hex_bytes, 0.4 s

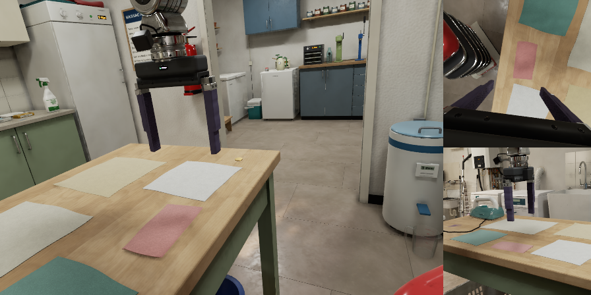R -94 157 510, 0 100 0, -92 0 38, 128. Camera 1163, -3 32 95, 99 11 0

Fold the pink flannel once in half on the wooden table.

done
